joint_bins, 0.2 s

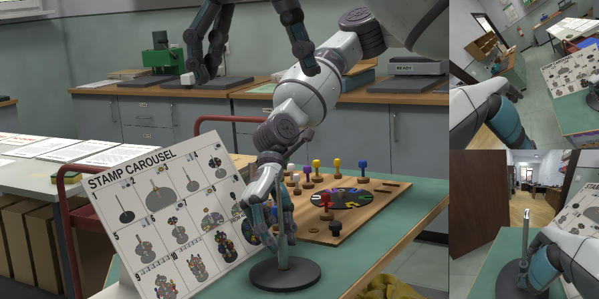R joints 107 15 -113 88 120 -24 -1, 617 241 80, -40 26 -88, 50 86 3, 14, tips 21 35 153, 23 82 155, 9 56 79. L joints 32 74 34 111 79 -102 11, 511 605 489, 0 0 -100, -100 0 0, 119, tips 21 14 152, 30 -130 154, 6 -130 154. Torso joints 498. Base. Camera 241 1377 590, 38 -89 -25, -93 -37 -10

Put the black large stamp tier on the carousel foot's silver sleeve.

126 131 135 124 131 119 122 42 128 128 128 128 127 128 128 128 133 128 128 128 128 128 128 128 255 128 128 128 128 128 128 128 128 128 128 128 128 128
